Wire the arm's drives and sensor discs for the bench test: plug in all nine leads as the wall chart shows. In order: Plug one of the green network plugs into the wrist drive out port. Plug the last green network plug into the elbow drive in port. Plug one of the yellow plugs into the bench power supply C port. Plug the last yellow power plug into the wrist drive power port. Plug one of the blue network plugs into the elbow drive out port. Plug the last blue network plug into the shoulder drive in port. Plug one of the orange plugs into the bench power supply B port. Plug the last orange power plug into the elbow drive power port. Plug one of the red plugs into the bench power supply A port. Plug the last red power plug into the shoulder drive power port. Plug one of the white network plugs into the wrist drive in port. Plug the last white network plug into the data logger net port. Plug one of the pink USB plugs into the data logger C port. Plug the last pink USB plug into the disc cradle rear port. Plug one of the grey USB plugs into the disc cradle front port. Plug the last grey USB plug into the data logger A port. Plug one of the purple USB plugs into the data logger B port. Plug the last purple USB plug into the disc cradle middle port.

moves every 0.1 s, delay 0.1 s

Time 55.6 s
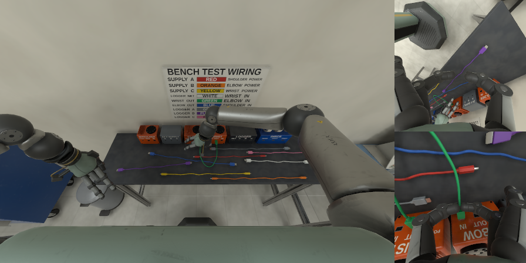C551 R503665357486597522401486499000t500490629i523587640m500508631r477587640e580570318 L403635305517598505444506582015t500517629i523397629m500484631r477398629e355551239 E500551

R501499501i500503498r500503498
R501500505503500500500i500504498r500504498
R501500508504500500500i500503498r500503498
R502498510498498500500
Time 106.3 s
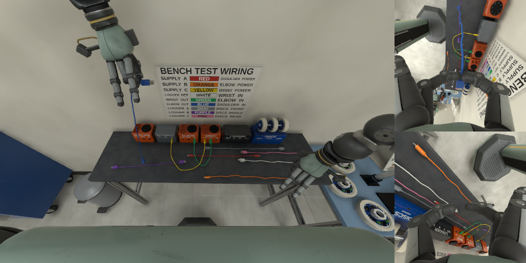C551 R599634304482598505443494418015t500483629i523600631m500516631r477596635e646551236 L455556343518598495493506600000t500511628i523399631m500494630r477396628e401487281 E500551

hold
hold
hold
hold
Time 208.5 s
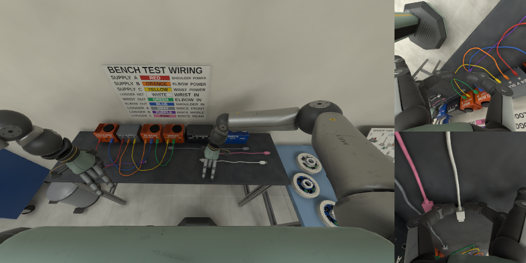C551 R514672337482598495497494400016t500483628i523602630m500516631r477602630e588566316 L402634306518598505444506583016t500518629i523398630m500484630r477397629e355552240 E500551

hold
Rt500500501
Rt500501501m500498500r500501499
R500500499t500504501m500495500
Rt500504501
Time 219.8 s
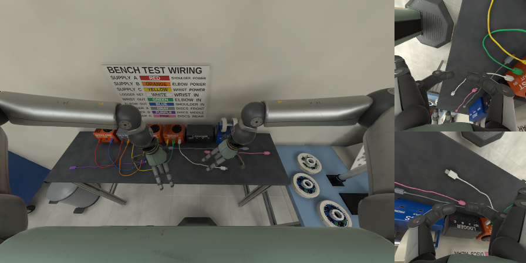C551 R533641326486598513413494451015t500483629i523603629m500516631r477601631e613549304 L467643316518598497480506598019t500519629i523398630m500482631r477397629e389542304 E500551

R551493480500491499500 L553507507500509499500
R551493480499491499500 L553507506500509500500
R551492481499491500500 L553507507501509500500
R551492481500491500500 L553507507501509499500e555506515
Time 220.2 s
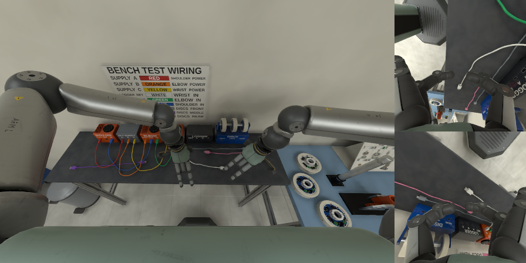C551 R556639318484598511421494439015t500483629i523603629m500516631r477601631e632548282 L490647319517598495494507600019t500519629i523398630m500482631r477397629e411545317 E500551

R551492480500490499500 L553507507500509499500e555506511
R551493480499490499500 L551509507500509500500e556508507
R550493481499491499500 L550513507501509500500e555512504
R549493482500491499500 L545521506501508499500e551516501
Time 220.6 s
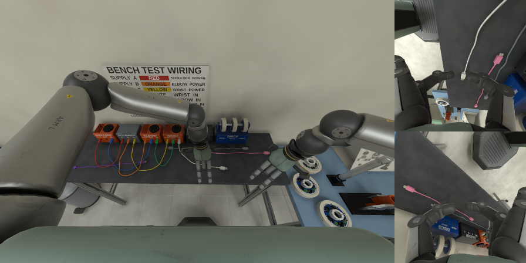C551 R578635310483598508431494428015t500483629i523603629m500516631r477601631e643549256 L513651323516598492507507599019t500519629i523398630m500482631r477397629e435548323 E500551

R545493483500491499500 L537527505501507499500
R534494487500493499500 L525523504501505500500
R521496491499496500500 L514514502
R509497495 L506507501500501499500
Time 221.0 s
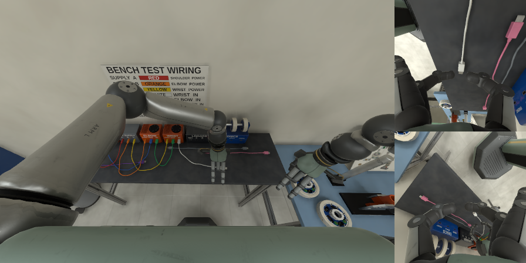C551 R597633304482598506440494420015t500483629i523603629m500516631r477601631e645551236 L530661325515598491518506598019t500519629i523398630m500482631r477397629e454555322 E500551

R502498498500500499500 L501503500
hold
hold
hold
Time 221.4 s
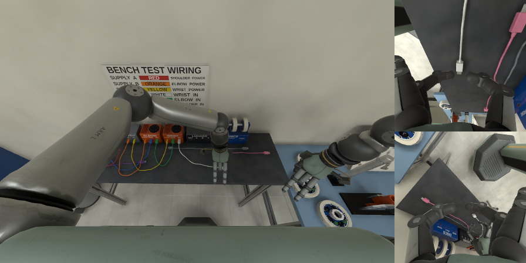C551 R600632302482598506441494419015t500483629i523603629m500516631r477601631e646551233 L532663326516598490519507598019t500519629i523398630m500482631r477397629e456556321 E500551

hold
hold
L498499499
R497499500 L496499499
hold
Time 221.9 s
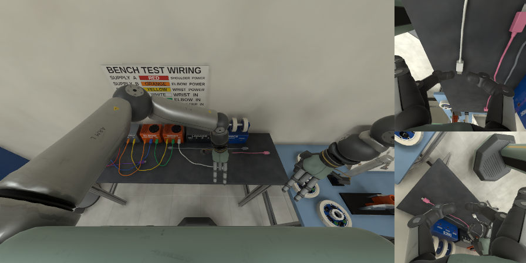C551 R600632302482598506441494419015t500483629i523603629m500516631r477601631e645551234 L532663326516598491519506598019t500519629i523398630m500482631r477397629e456556322 E500551

hold
hold
L497508497501499500500t500499500i500499499m500501500
L494516496t500497499i500500499m500504498r500501501
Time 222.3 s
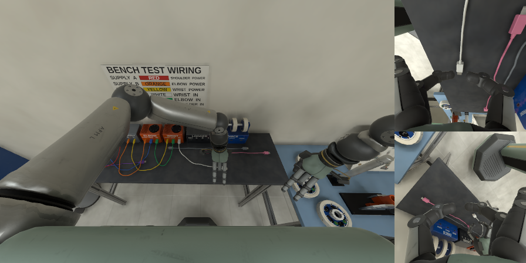C551 R600632303482598505441494419015t500483629i523603629m500516631r477601631e645551234 L532663326516598491519506598019t500519629i523398630m500482631r477397629e455556322 E500551

L494520497t500498500i500499499m500502500r500501500
L495520498500499500500t500497499i500499499m500504498r500501501
L497516498t500500501m500499500r500499499
L499511499t500501500i500496497
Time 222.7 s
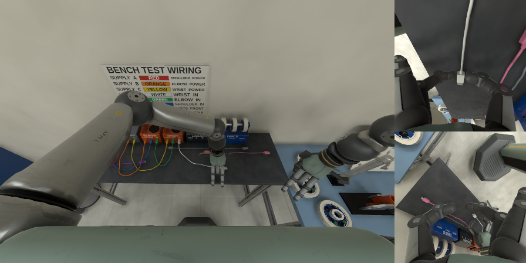C551 R600632303482598506441494420015t500483629i523603629m500516631r477601631e646551234 L530671325516598491518506598015t500517629i523400632m500485630r477399631e455561321 E500551

L499505499t500501500m500498501r500498498
Li500498498
L499501498
R499499499
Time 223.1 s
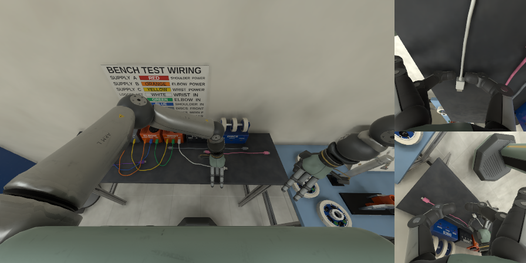C551 R600632303482598506441494419015t500483629i523603629m500516631r477601631e645551234 L530674325516598492517505598015t500517628i523398629m500484630r477399631e455563321 E500551

Lt500500501m500501500
L500501498t500496501m500505500
L501501498
hold
Lt500497501m500504500
Lm500504501
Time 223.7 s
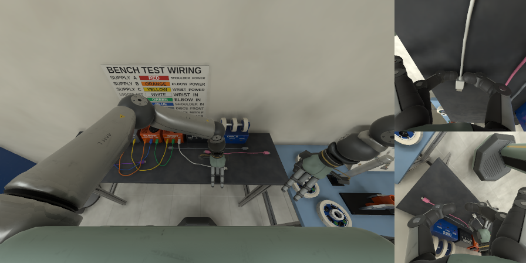C551 R600632303482598506441494419015t500483629i523603629m500516631r477601631e646551234 L530674325516598492517505598007t500513628i523398629m500488630r477399631e456563321 E500551

Lt500498501m500504500
Lt500497501m500504500
L500501498t500500501m500502499r500498498
Lt500497498i500504503m500508495r500501500
Lt500493496i500506505m500513492r500504503
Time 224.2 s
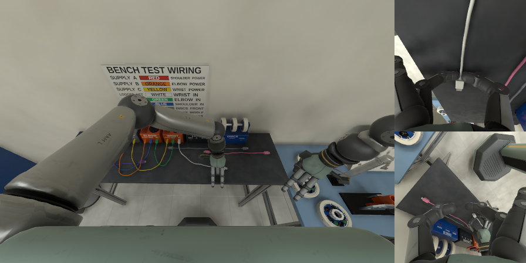C551 R600632303482598506441494419015t500483629i523603629m500516631r477601631e646551234 L530674325516598492517505598002t500511628i523398629m500492630r477400631e456563321 E500551

Lt500492496i500506505m500515491r500506505
Li500506505r500505504
Li500506505r500504503
Li500507505
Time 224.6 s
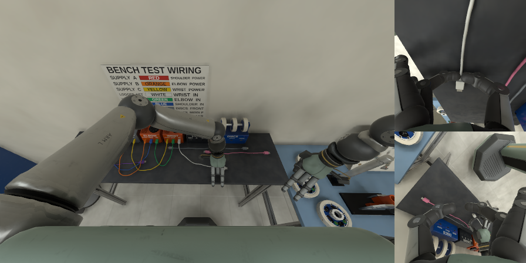C551 R600632303482598506441494419015t500483629i523603629m500516631r477601631e645551234 L530674325516598492517505598000t500510627i523404635m500494629r477407637e456563321 E500551

Li500507504r500503502
Lt500492496i500506504
Li500507504
hold
